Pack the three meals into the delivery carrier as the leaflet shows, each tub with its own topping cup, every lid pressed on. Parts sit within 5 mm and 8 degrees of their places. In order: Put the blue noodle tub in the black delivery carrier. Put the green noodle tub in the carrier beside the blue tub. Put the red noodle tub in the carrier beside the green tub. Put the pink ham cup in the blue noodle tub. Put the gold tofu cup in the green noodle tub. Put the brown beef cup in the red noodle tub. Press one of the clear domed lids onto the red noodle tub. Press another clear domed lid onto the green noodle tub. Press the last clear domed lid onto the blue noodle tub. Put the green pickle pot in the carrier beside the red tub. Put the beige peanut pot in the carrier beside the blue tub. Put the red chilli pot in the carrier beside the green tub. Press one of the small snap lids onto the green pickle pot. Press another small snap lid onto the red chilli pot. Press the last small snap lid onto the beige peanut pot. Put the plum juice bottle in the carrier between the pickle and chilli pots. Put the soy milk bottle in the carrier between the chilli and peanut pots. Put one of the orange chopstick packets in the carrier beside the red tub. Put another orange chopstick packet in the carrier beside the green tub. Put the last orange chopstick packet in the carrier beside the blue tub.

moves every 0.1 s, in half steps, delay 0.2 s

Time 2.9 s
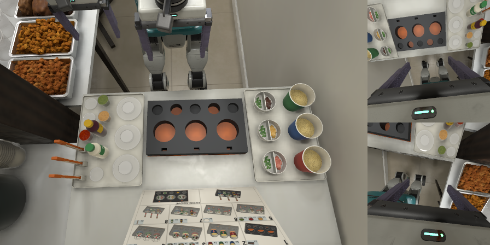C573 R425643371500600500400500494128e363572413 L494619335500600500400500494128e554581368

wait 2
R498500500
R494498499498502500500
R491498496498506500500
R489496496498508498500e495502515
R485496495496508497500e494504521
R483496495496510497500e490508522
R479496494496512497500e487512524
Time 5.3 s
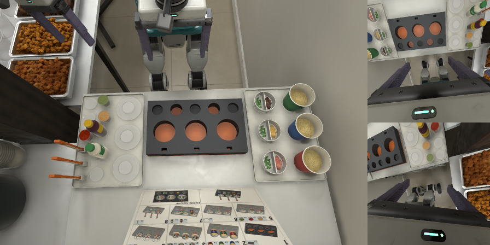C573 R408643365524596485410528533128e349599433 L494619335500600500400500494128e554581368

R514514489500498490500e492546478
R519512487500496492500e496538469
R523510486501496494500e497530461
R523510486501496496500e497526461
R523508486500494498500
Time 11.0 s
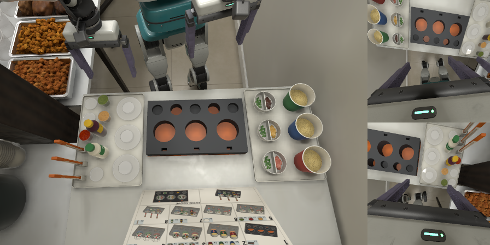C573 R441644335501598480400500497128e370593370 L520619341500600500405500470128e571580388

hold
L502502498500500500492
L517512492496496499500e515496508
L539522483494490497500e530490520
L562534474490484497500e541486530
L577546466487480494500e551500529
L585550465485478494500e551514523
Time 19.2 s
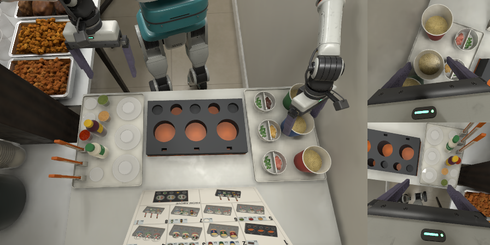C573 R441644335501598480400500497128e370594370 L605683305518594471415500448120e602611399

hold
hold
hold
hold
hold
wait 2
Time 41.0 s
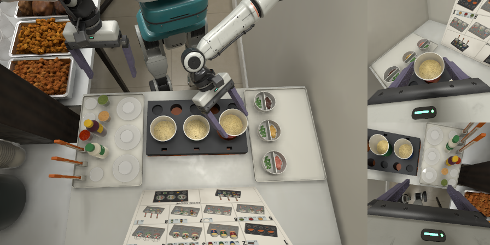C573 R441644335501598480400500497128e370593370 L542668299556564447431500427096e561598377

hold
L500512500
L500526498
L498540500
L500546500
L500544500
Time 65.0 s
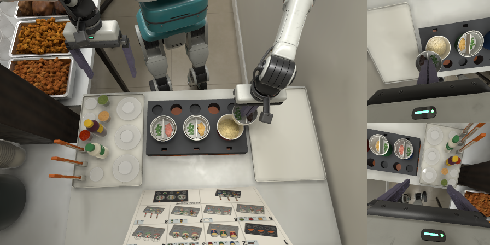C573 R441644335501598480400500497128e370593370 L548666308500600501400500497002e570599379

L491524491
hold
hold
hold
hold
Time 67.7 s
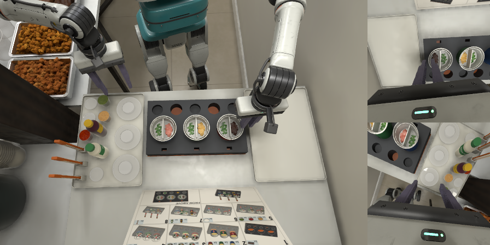C573 R440665331506598483406500467075e366604371 L554668300502600493401501486016e569602378

R497540494500482500500 L600484491486478496500
R498522498500492500500 L598486491487476494500
L590486492489478494500
L573488493491484495500
R500498500500500500500 L551492495492488497500
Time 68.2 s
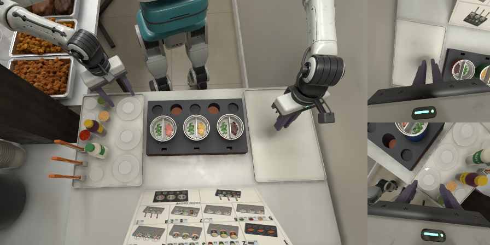C573 R439679329509598485415500448075e365608372 L579664297506598482406500466016e582599385

L527494497
hold
hold
hold
hold
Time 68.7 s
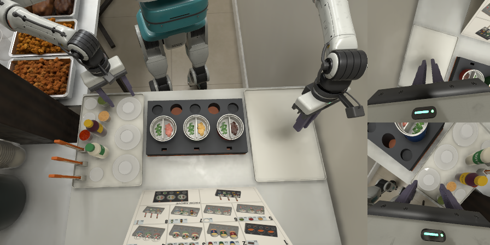C573 R439679329509598485415500448075e365608372 L593662296511597477410500456016e585599387

hold
hold
L498502498
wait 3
R502518498
R503536494
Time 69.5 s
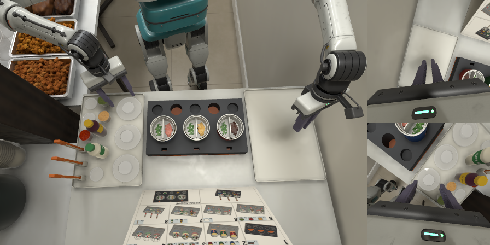C573 R439679329509598485415500448075e365608372 L593662296511597477410500456016e585599387

R503546492 L500500500
R505548493
R505544495
R503540494
R503534494
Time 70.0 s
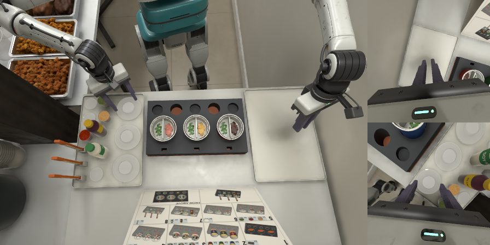C573 R440688328509599485415500448075e367609369 L593662296511597477410500456016e585599387

R503528496
R500516498
hold
hold
R500498500500500500472
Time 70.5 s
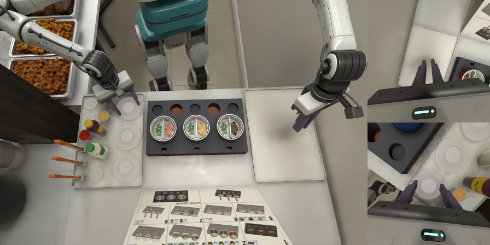C573 R440697326509598485415500448075e368611367 L593662296511597477410500456016e585599387

hold
hold
hold
hold
hold
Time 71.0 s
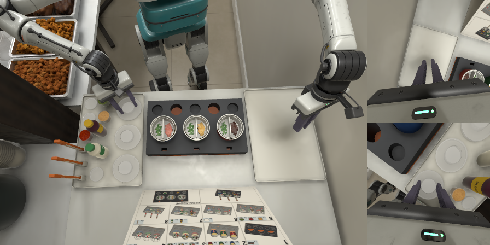C573 R440697326509598485415500448051e368611367 L593662296511597477410500456016e585599387

R500500500500500500495
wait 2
R500478500
R502452500
R504426499
R510410497
R531408492
R552418487
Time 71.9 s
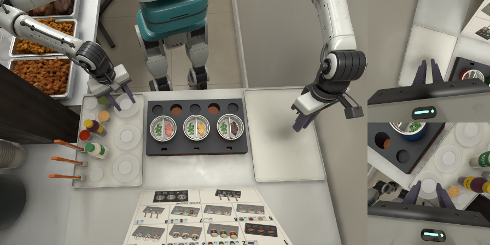C573 R441684326510598485415500448051e367609369 L593662296511597477410500456016e585599387

R573440481
R588462477
R598484475
R600498475e590468445
R600504475
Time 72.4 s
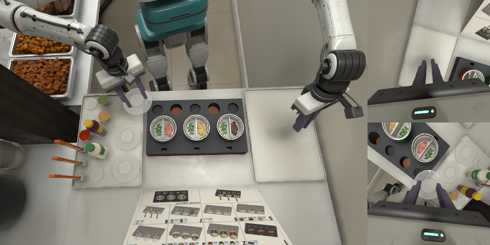C573 R459667322509599486415500448051e380599358 L593662296512597477410500456016e585599387

R600504475
R600506473
R600506473
R600504473e600498477
R600504473e599498485
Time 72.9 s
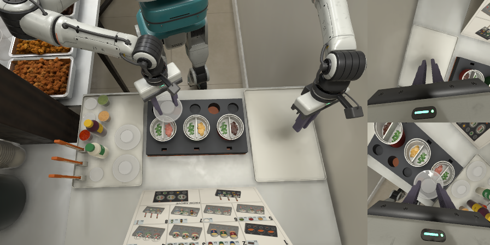C573 R487668315509599486415500448051e406593344 L593662296512597477410500456016e585599387

R600506473
R600506473
R600504473
R600504473
R598506473
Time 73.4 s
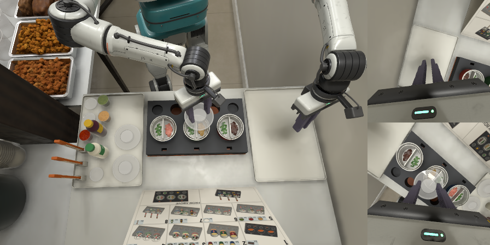C573 R515670308509599486415500448051e434595340 L593662296512597477410500456016e585599387

R594506472
R574504475
R551502482
R524500489
hold
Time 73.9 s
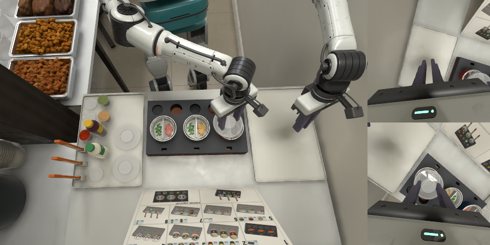C573 R538671302509599487415501448051e464604346 L593662296511597477410500456016e585599387

R499500496
hold
hold
hold
R499504496
R499508494
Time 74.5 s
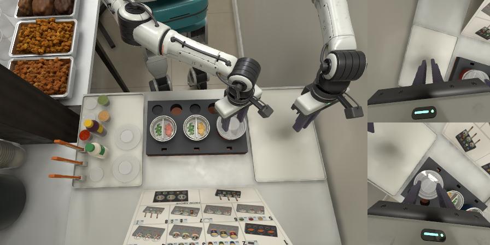C573 R540671301509598485415500448051e469605348 L593662296511597477410500456016e585599387

R501512496
R500514498
R500514500
R500516500e502500500
R500516500
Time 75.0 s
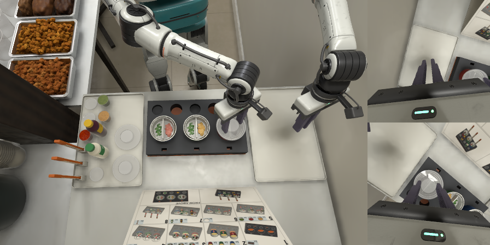C573 R540673300509598485415500448051e469607348 L593662296511597477410500456016e585599387

R500514498
R498506498
R500502498
R500500498
L500500500
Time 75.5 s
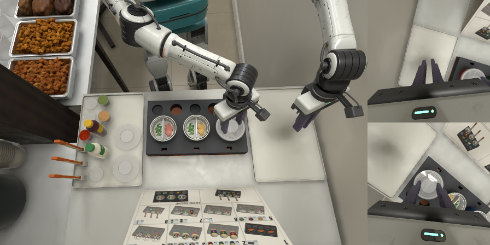C573 R540676301509598485415500448051e469607348 L593662296511597476410500456016e585599387

hold
hold
R500500498500500500514
hold
hold
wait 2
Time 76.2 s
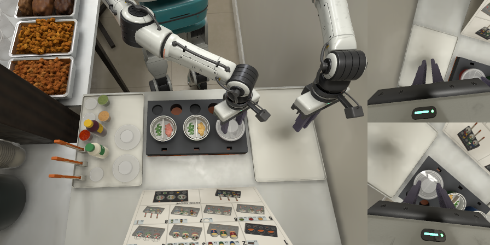C573 R540676300509599486415500448051e469607348 L593662296511597477410500456016e585599387

hold
R500496500
R500476500
R494454501498502500500
R464452499498514500500
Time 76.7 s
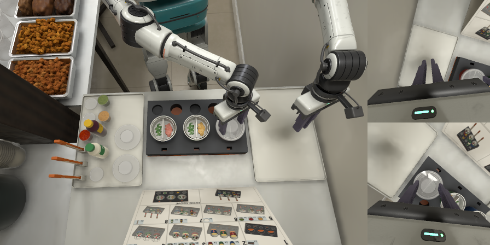C573 R540675300509599486415500448065e469607348 L593662296511597477410500456016e585599387

R430466499498526500509
R409484498496534497500e399456469
R401498499496538497500e398460477
R399504499496538499500e405470486
R399506499496538499500e414478491
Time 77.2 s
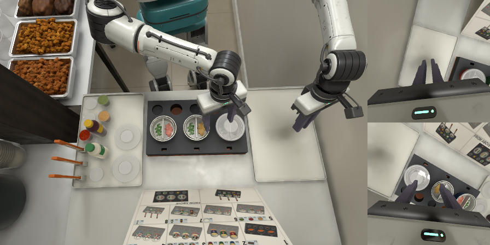C573 R525666300507598480406500467074e454597343 L593662296511597477410500456016e585599387

R399506499498538500500e418480497
R399504499498538502500
R399504499496538501500
R399504499496538501500
R399504501496538501500e434488514
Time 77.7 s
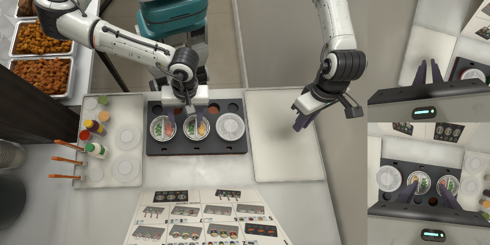C573 R497667300500597475400500502074e429590341 L593662296511597477410500456016e585599387

R399504501496538503500e439488516
R399504501497538504500e437494518
R397504501498538502500e439498518
R399504501496538503500e441500520
R401506501496538503500e445504519
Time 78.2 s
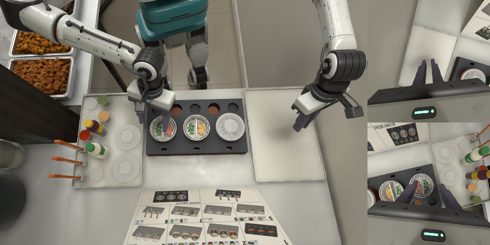C573 R469668300489596473407500538074e410588345 L593662296511597477410500456016e585599387

R407520500497536504500e454510516
R421536500497534504500e463524507
R453546502497524504500e480536495
R482546502500514502500e497532490
R496530499500506502500
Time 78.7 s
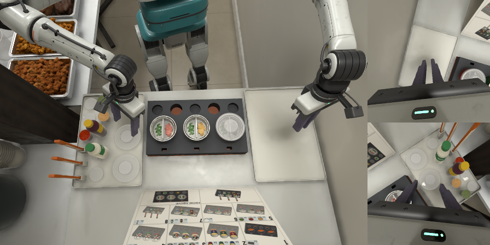C573 R445674300478594475425500566074e395591350 L593662296511597477410500456016e585599387

hold
hold
hold
hold
R499516496
R493534491
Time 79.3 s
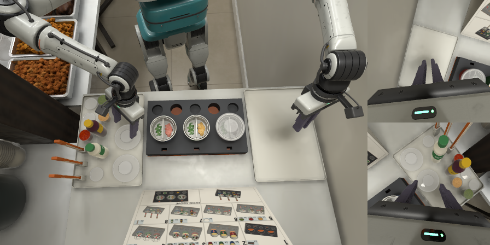C573 R444679300476594475428500569074e395595348 L593662296511597477410500456016e585599387

R489544489
R489546489
R489544489
R491538489e490532497
R491532491
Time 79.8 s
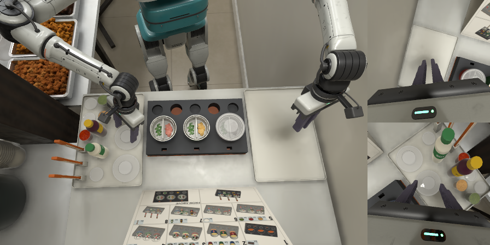C573 R442689297476594475428500569074e396599347 L593662296511597477410500456016e585599387

R493526493
R497514496
hold
hold
R500500500500500500473
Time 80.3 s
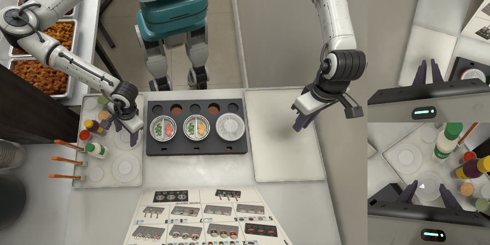C573 R440696295476594475428500569074e395605346 L593662296511597477410500456016e585599387

hold
hold
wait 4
R500500502500500500495
hold
R500500500
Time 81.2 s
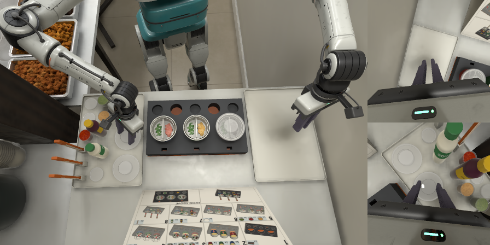C573 R440696295476594475428500569051e395605346 L593662296511597477410500456016e585599387

hold
R500496500
R500478500
R502454500
R504428501
R512410500e499462510
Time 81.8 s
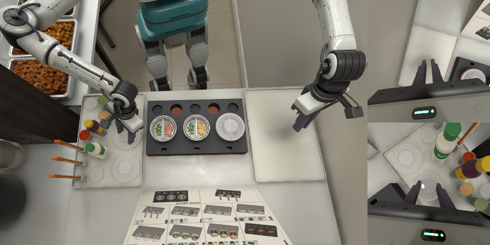C573 R440694295476594475428500569051e395604346 L593662296511597477410500456016e585599387

R530408502e516458504
R552416503e537460495
R574440506e559468483
R592464506e576478478
R600488507e584488477
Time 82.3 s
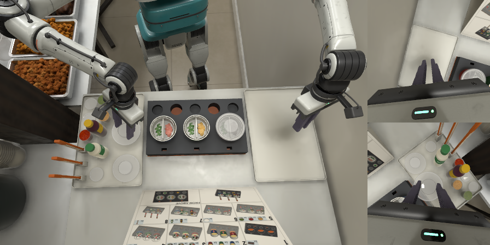C573 R447672296476594475428500569051e397595347 L593662296511597477410500456016e585599387

R602502505e587496479
R604506506e589502483
R604506508e590506488
R604508508e592508494
R602508505e593512500
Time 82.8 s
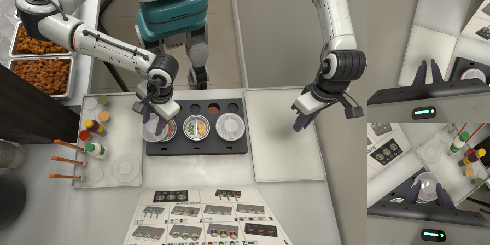C573 R474668298475594476428499569051e421592341 L593662296512597477410500456016e585599387

R600508505e594516506
R596506506e589520512
R578504506498498498500e571516513
R554504503e549510512
R526502499
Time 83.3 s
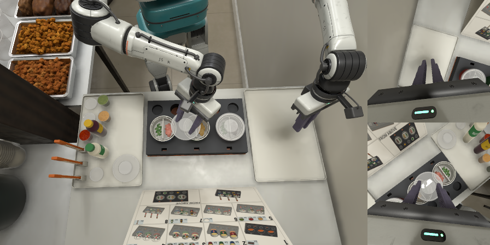C573 R501670300475594476428499569051e448596342 L593662296512597477410500456016e585599387

hold
hold
hold
hold
R498504498
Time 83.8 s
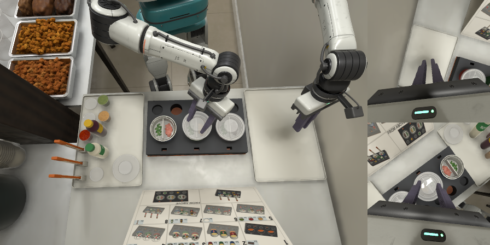C573 R509670300476594475427500569051e455598344 L593662296511597477410500456016e585599387

R497508496
R497512496
R498514498
R500516498
R500516500
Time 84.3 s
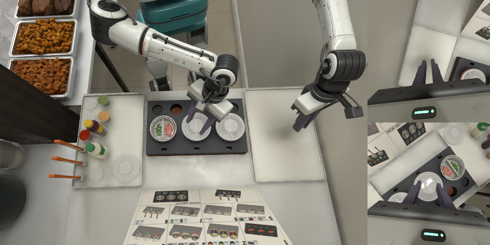C573 R508672299476594475427500569051e455599343 L593662296511597477410500456016e585599387

R500516500
R500516500
R500508500
R498502498
R498502498
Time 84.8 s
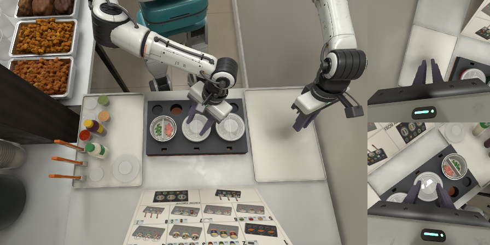C573 R508675300476594475427500569051e455600343 L593662296511597476410500456016e585599387

hold
hold
R498502500500500500514
hold
hold
hold
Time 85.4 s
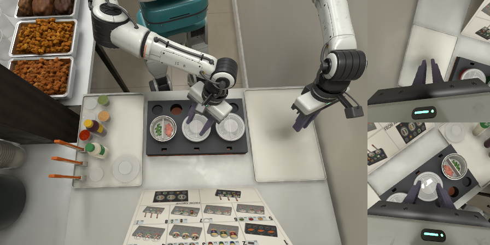C573 R508675299477594475427500569051e455600343 L593662296511597477410500456016e585599387

hold
hold
R502486500
R500464498
R481454489500502500500
R449462475500506500500
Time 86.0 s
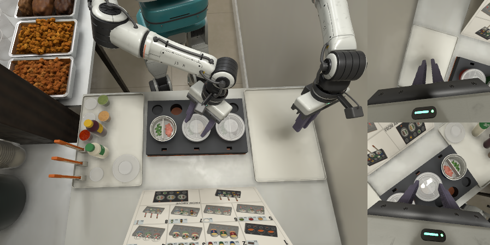C573 R508675299476594475427500569065e455600343 L593662296511597477410500456016e585599387

R422480462500510500509e445482489
R411500454500512500500e437494488
R407512454500512500500e437502488
R405516453502510500500e439506490
R406514451500510500500e441508492
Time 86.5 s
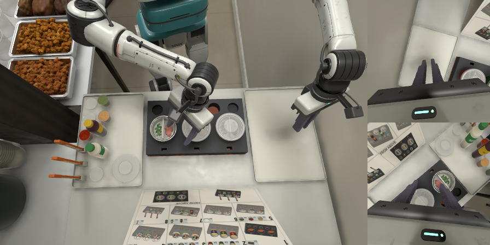C573 R491668290475594477433500574074e443596341 L593662296511597477410500456016e585599387

R406514451500512500500e446510495
R405514453500512502500
R405514453500512502500
R405514453500510500500
R407516454500510500500
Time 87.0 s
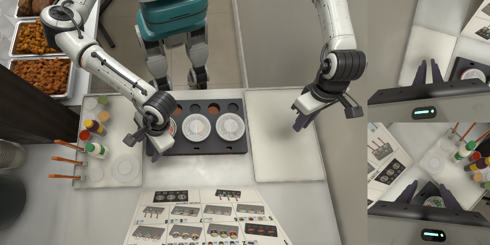C573 R465672277472594480441500581074e428598339 L593662296511597477410500456016e585599387

R428524462498510500500e478514499
R460534479498506500500
R485530492500502502500
R496516497
hold
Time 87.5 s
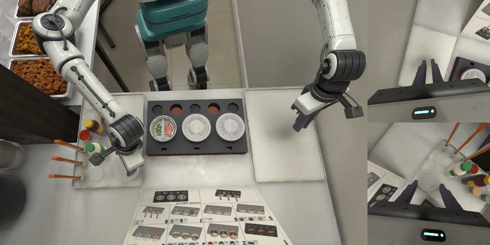C573 R447677268472594482447500585074e420603339 L593662296511597477410500456016e585599387

hold
hold
hold
R494516497
R489534494
R485546494500502500500
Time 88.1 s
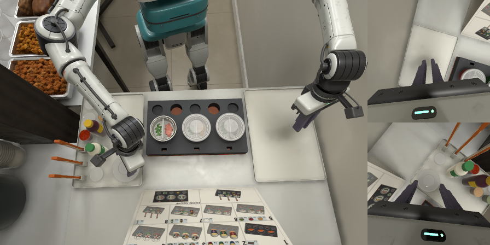C573 R446679268471594482447500585074e420604338 L593662296511597477410500456016e585599387

R485546492
R487542492
R489536492
R491532495
R493528495
